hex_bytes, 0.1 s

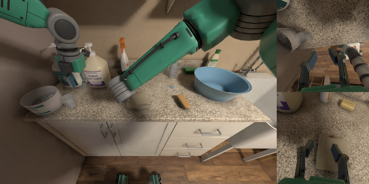R -63 352 383, -4 72 70, 100 0 6, 49. L -261 252 321, -20 98 0, 98 20 0, 34. Base. Head 0 42. Camera 1337, 0 67 74, 100 0 0

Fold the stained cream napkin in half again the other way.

7FF8337FE7C87CB8B7652800800800800800800B45800800800800800
